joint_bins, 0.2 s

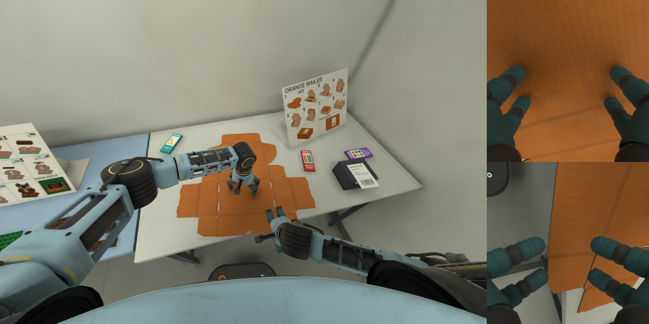R joints 0 47 -61 136 -1 -85 60, 278 -138 27, 38 0 -93, 91 19 37, 38, tips 19 -27 112, 19 27 112, -19 28 112, -19 -28 112. L joints 65 5 -95 69 68 -75 -42, 452 -29 21, 0 0 -100, 35 94 0, 84, tips 19 50 131, 19 -50 131, -19 -51 131, -19 50 131. Torso joints 760. Base. Head -4 54. Camera 126 -7 651, 59 -4 -81, -7 -100 0

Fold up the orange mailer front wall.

123 122 130 124 123 129 141 88 128 128 128 128 128 128 128 128 128 128 128 128 127 126 127 124 128 130 127 191 128 128 128 128 128 128 128 128 128 128 128 128 128 128 128 128 128 128
